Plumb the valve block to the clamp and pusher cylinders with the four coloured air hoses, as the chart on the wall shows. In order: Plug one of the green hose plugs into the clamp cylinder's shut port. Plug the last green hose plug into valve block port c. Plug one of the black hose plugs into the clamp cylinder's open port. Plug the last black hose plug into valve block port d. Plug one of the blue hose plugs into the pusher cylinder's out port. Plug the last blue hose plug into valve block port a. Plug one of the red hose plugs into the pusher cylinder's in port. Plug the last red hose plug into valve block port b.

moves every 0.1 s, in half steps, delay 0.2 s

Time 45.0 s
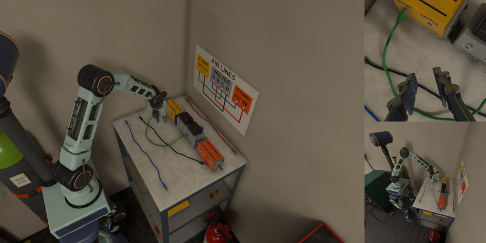C546 R471742490503595532600499491031e430618414

R418526560502444501500
R421532558502450501500
R426534554500454500500
R440528541500464500500
R457520530502474501500
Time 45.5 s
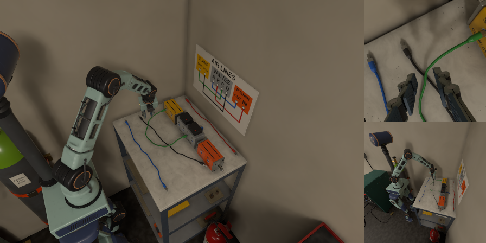C546 R450747506486594530591500541031e433626423

R475510518502484501500
R489504507
hold
hold
hold
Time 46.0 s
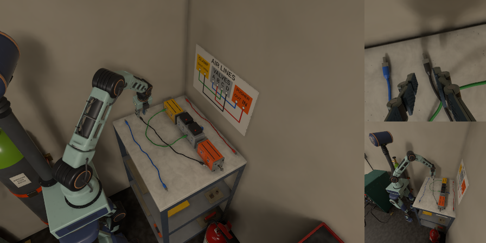C546 R441751511481594527582500557031e434630427

R500518507500496500500
R500538516500494500500
R497554521500494500500
R493554519500496500500
R493542512
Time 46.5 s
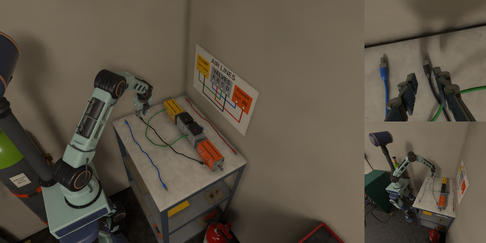C546 R441757514480594526581501559031e436635431

R496524507
R497510501
hold
R499506502
R499506502500500500490
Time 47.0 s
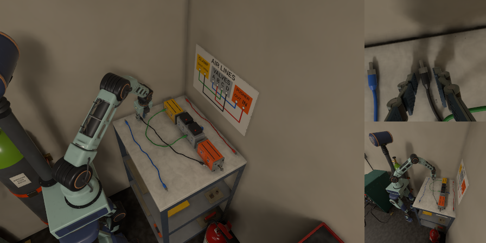C546 R440764516480594526580500560031e437639434

R499506502500500500490
R499506502500500500490
R500506500500500500476
hold
hold
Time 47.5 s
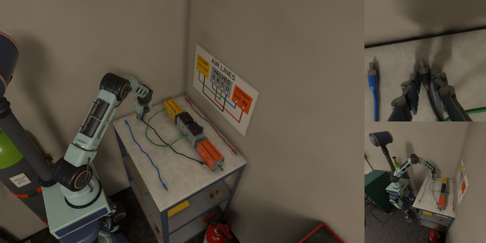C546 R440764516480594526580501560016e437640434

hold
hold
hold
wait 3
R496486495
R489468491500504500500
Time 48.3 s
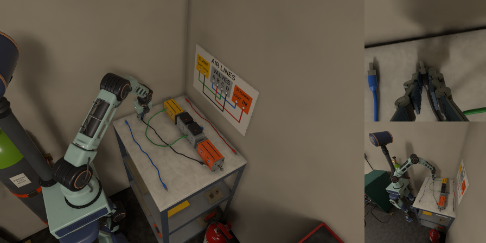C546 R440764516480594526580501560013e437640434

R480450483500520500500
R473448475500534500500
R475462471498544499500
R477476472498548499500
R480484474497550501500
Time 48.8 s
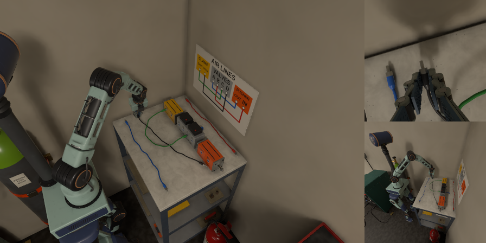C546 R435754511487594530592500540013e427627428

R481484473497552501500
R481484473498552499500
R482484471498550499500
R491484469497550501500
R499482462497552501500e422484486
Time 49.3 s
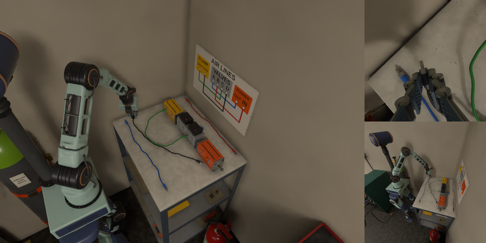C546 R430749503502595532600500494013e409619423

R508480456498552499500
R517478456498550499500
R536482463498550499500
R555488474498548499500
R574498500498538499500
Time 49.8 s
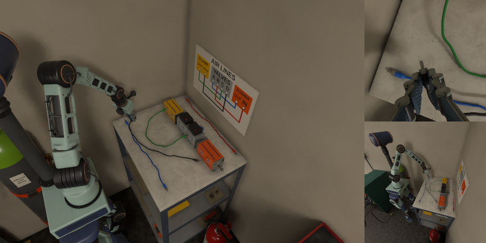C546 R434744492516595527585500448013e393615419

R591504524500528500500
R596510534500522500500
R594512537500520500500
R590520537501520498500
R586530535501520498500
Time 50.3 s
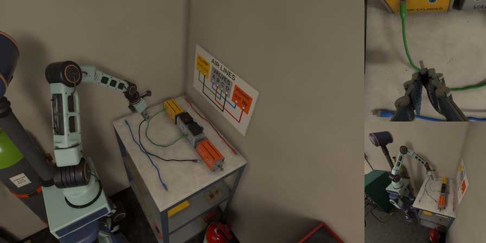C546 R457745498523595520568499427013e398623429

R576536533503522499500
R563534531503520499500
R548524524501516498500
R534510518501512498500
R517504510
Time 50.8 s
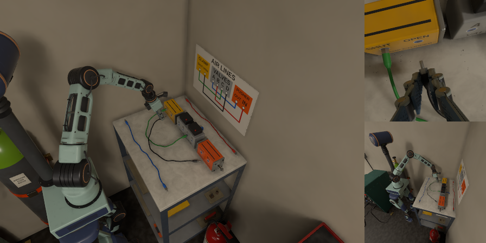C546 R476753506526595516553499415013e406637442

hold
hold
hold
hold
hold
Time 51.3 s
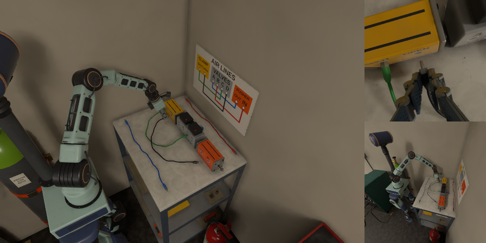C546 R478754508527595516551500414013e407639443

hold
hold
hold
hold
hold
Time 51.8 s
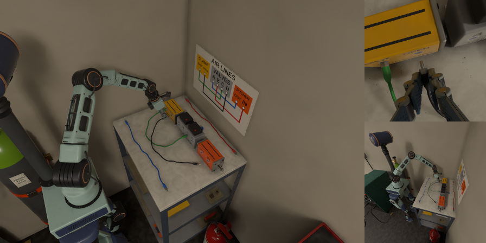C546 R478754508527595516551500414013e407639443

hold
hold
R505498503
R512498507
R514500508e505512508
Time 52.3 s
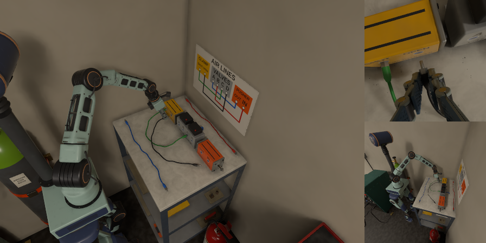C546 R478753508527595516551500414013e407639443

R512500507
R509500505
R509498505
R509500505
R507500504
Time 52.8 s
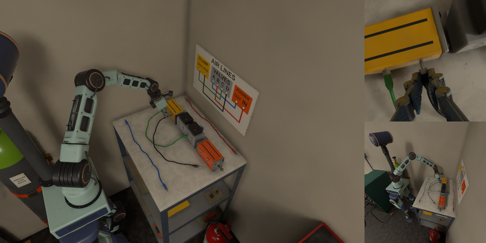C546 R481753510527595515551500414013e409641445

hold
R506498501
hold
hold
hold
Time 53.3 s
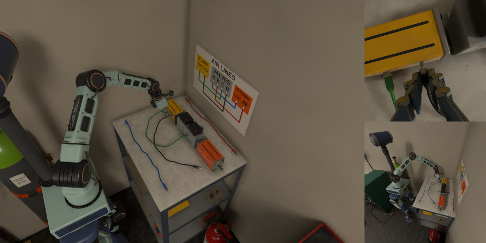C546 R482753510526595515551500414013e410642445

hold
hold
hold
R506498501
R510500503
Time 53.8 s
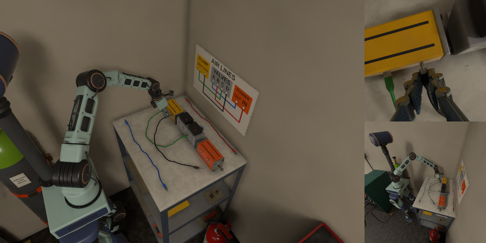C546 R482753510526595515551500414013e410642445

R515500506
R516500507502500497500
R516500507
R518500509
R522500511502502497500
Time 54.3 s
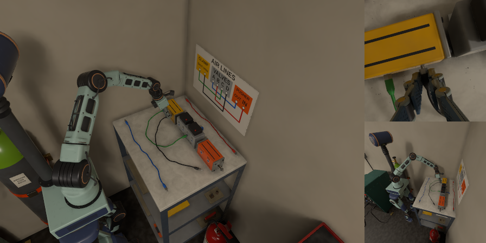C546 R483753511527595515551500414013e411643446

R525500513
R529500515
R527500514
R530500516
R503504502500500500500
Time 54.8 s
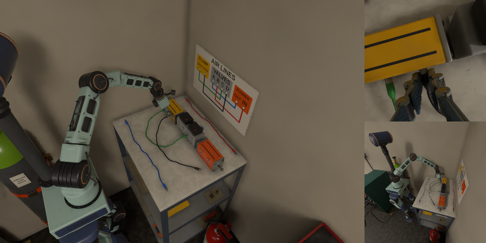C546 R484753512526596514551499414013e412645446

hold
hold
R502504501
hold
hold
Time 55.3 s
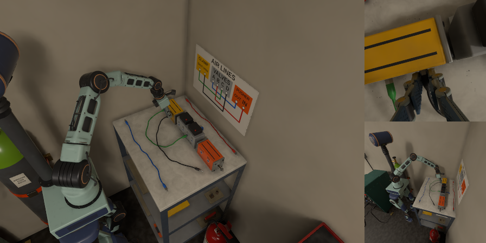C546 R484753512526596514551499414013e412644446

R498504499
R495504497
R493504496
hold
hold
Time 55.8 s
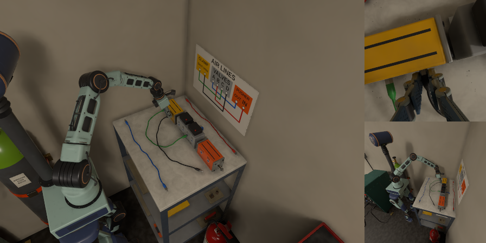C546 R484754512527595515551499414013e412644446

hold
hold
hold
hold
hold
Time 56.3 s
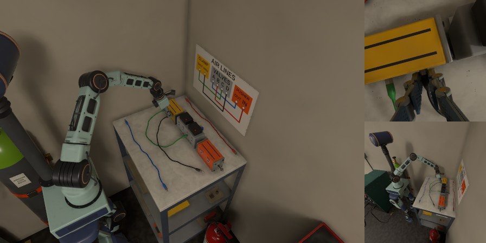C546 R484754512527595515551499414013e411644446

hold
hold
hold
hold
R500500500500500500500
hold
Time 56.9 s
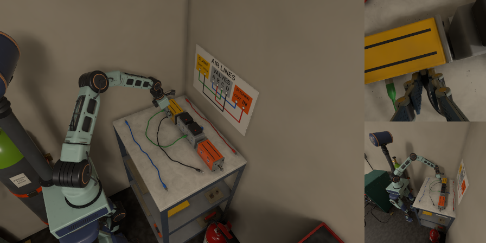C546 R484754512527595515551499414013e411644446

hold
hold
R500500500500500500518
hold
hold
hold
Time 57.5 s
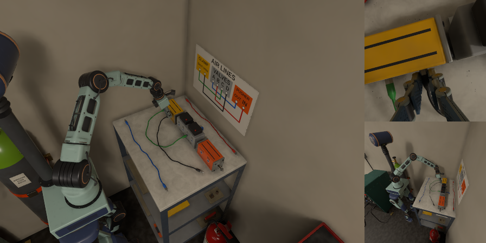C546 R484754512527595515551499414021e412644446

R498498499
R491486495499500502500
R482472487
R484456467499508502500
R492448447499516502500
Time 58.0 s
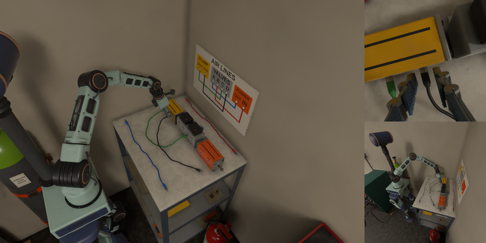C546 R482750510526595515551499414031e410641444

R511460427500524500500
R528482414498532499500
R537494406497538501500
R541498403497538501500
R540498405498538499500
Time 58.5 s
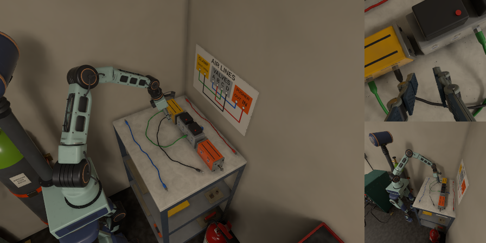C546 R486742490529595508528499404031e406631437

R540498405498538499500e500494496
R540498405498538499500e504496498
R540498405498536499500e509498496
R541500408498536499500e515500498
R544502407498536499500e522504499
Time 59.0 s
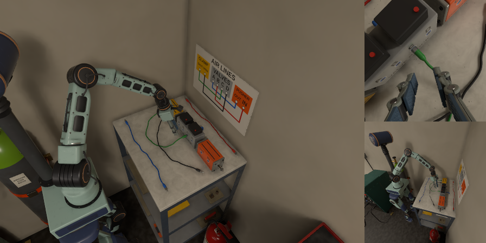C546 R498741464530595497493499400031e408628435

R545510408498534499500e530508501
R548518412500530500500e537514504
R551524414500528500500
R553528415498526499500
R548528424498524499500
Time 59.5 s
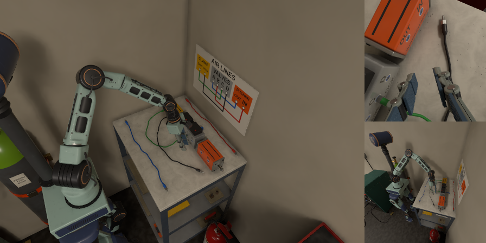C546 R510745440528595488463499407031e417631435

R542524434498520499500
R533518448500516500500
R523512462500512500500
R512506479
hold
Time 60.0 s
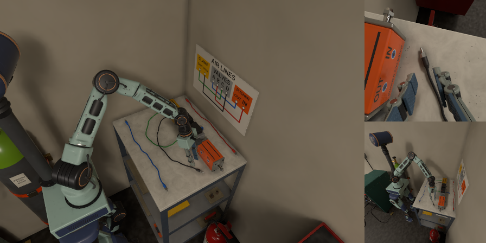C546 R521751423525595482447498415031e429635435

R500500500
hold
R500502500
R505514499500496500500
R513530494501492498500
R520546491501492498500
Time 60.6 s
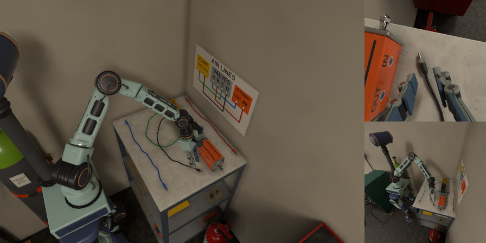C546 R522752423526595482448498415031e430636435

R520552491501492498500
R515544495
R508528495
R504512498
hold
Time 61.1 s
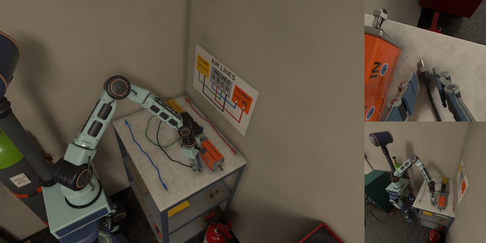C546 R526763421527595484452499412031e438641434

hold
R500504500500500500490
R500504500500500500490
R500506500500500500490
R500504500500500500476
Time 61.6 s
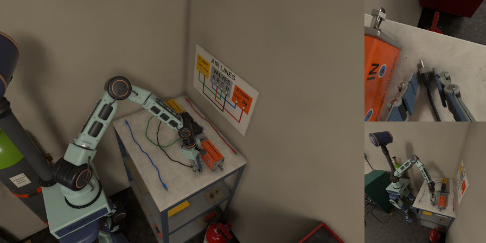C546 R526764420528595485452499412023e439641434

R500504500
hold
hold
hold
hold
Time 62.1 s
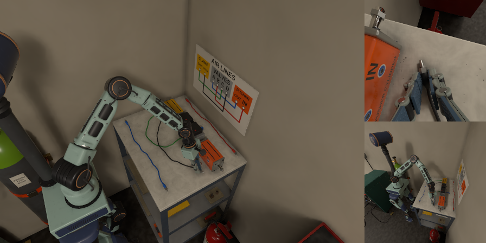C546 R526764420528595484452500412013e439641434

R495486501
R486464503500498500500
R475442511500490500500
R464432518499480502500
R459444529499466502500
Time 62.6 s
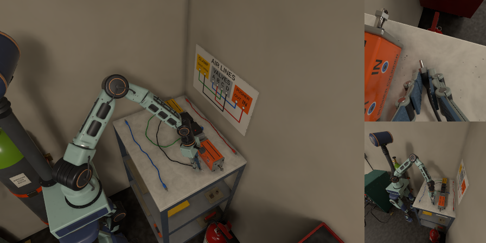C546 R523757421528595486455500411013e434635432

R460462536499456502500e465450465
R460470539501450503500e472452460
R459474541501450503500e482456456
R462486547501450503500
R466502557499448502500
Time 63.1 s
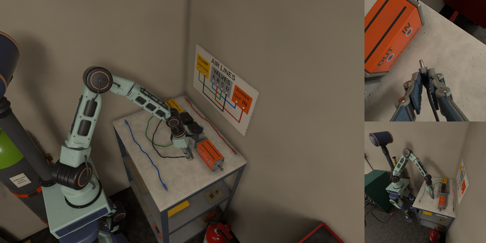C546 R512746431531595498494500400013e424621422

R469520568499450502500
R472532574501452503500
R487532573502456501500
R504526563502462501500
R517518545502474501500
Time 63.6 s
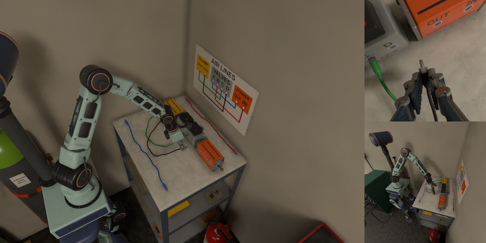C546 R504751449527596511539499408013e428620419

R523510528502486501500
R515502514
hold
R500500500
hold
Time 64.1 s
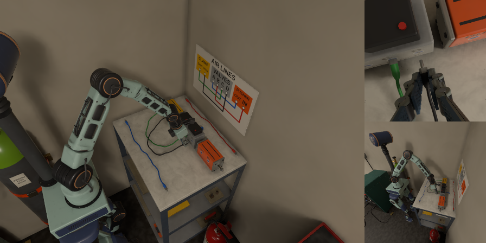C546 R508754456525596515551500414013e434624419

hold
R505500503
R513498505
R515498506
R510500506
R510500506
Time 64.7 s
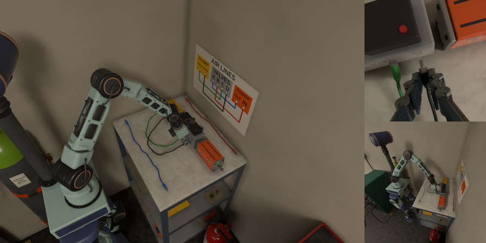C546 R510753457525596515551500414013e435624420

R509500505
R507500504
R509500505
hold
R505500503501500498500
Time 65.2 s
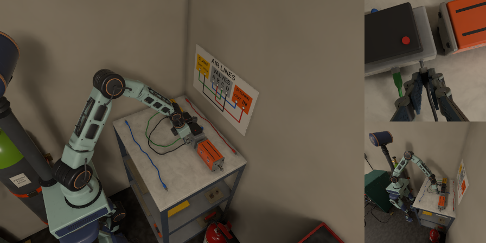C546 R511753458525596515551500414013e436626421

hold
hold
hold
R509500505
R512500507
R515502509502500497500
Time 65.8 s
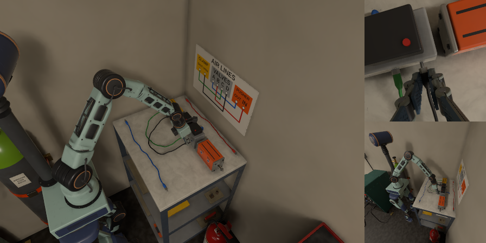C546 R512753458525596515551500414013e436626421

R515502509
R518500509
R522500511
R524502514
R527502516501500494500
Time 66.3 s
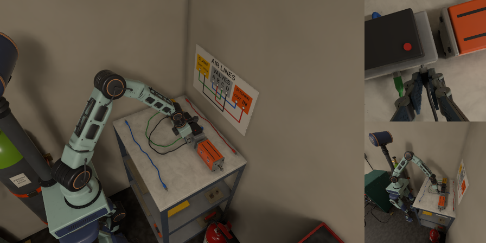C546 R513753459525596515551500414013e437627421

R524500514
R502502501502500497500
hold
hold
hold
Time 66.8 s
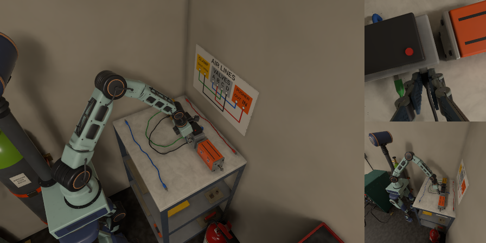C546 R514754460526596515551500414013e437627421

hold
hold
R501500498501500498500
R498500496
hold
hold
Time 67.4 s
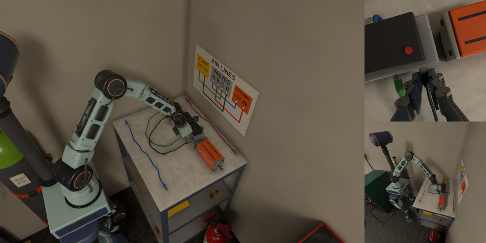C546 R514754459526595516551500414013e437626421

hold
R497500498500500500518
hold
hold
hold
R500500500
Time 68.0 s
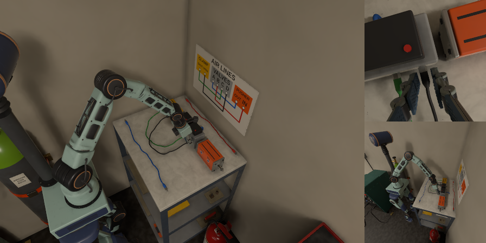C546 R513754459527595516551500414031e437626421

hold
R495490497
R488474493500502500500
R476456481500508500500
R465448465500518500500
R461454451500532500500
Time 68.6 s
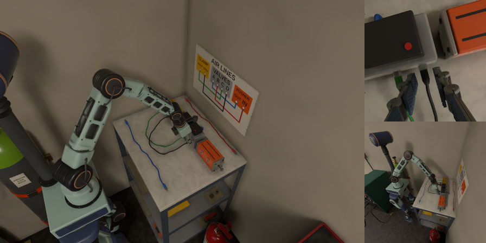C546 R512750458527595515550500413031e433622419

R464476444499544502500
R466492440497552501500
R469500439497552501500
R469498439499552502500
R470498438499554502500
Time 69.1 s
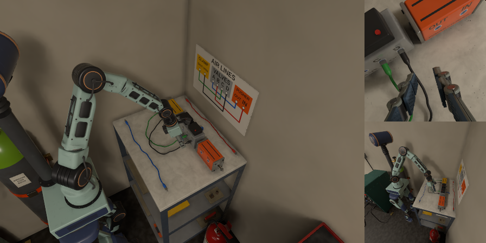C546 R502742444531595505516500401031e417616418

R469500439499552502500
R466500440499552502500
R469502439499552502500
R466506436499554502500e469514525
R464514432499552502500
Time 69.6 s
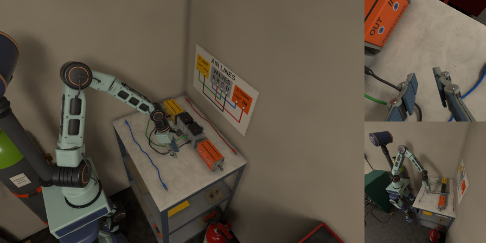C546 R493741427528595491467501405031e407616421

R460524427499552502500
R459532424499550502500
R463534429497544501500
R469530442497536501500
R478520459500526500500
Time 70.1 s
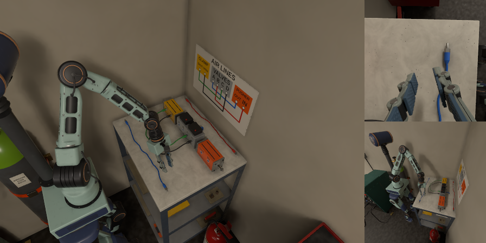C546 R483747408520596479427500431031e405620426

R485512475500516500500
R494504490
hold
R500500500
hold
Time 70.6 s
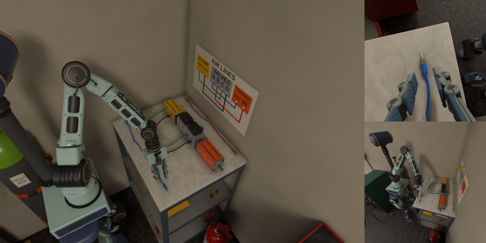C546 R479750400516596475417500445031e406621428

R503510499500502500500
R508528495500506500500
R512544491499506502500
R514554488500504500500
R511550490502502501500
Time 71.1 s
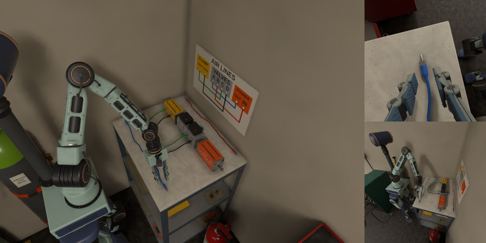C546 R480756399515595474415499448031e411625431

R505534491
R503516495
R501506498
R501506498500500500469
hold
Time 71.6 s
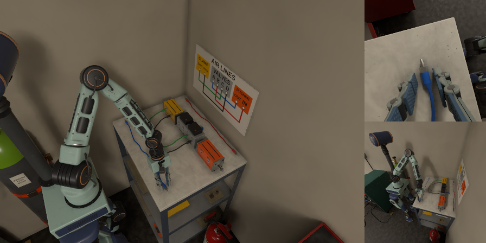C546 R482764397514596475414499448031e420628431

hold
hold
hold
R497504498
hold
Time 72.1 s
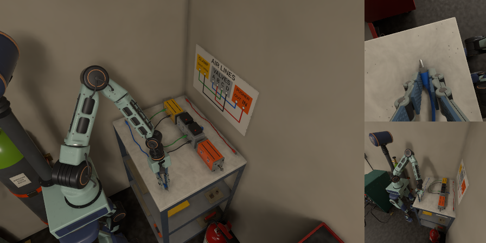C546 R482764397515596475414500448014e420628431

hold
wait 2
R492484502
R489462507500498500500
R500442519500486500500
R514436527500472500500
